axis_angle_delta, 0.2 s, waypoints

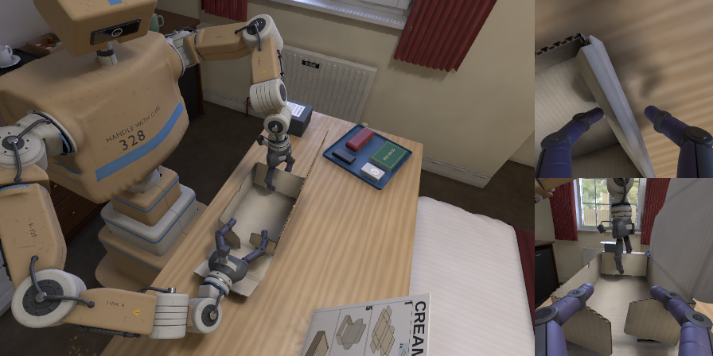R 467 -100 78, -4 100 -5, 100 4 1, 70, tips 0 -46 146, 0 41 147. L 464 133 37, 12 4 -99, 30 95 8, 51, tips 0 34 146, 0 -33 147. Base. Camera 644 -485 736, -23 64 -73, 91 41 7

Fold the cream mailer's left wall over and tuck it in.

right position: 0.0 0.0 -0.9; rotation: -0.43 0.67 -0.61 0.6; gripper: 8.0; thumb: 0.0 -0.2 0.0; index: 0.0 0.7 0.0
left position: 0.1 0.1 0.3; rotation: 0.09 -0.05 -0.99 9.6; gripper: 7.5; thumb: 0.0 0.8 0.1; index: 0.0 -1.9 -0.2
base: 0.0 0.0 0.0
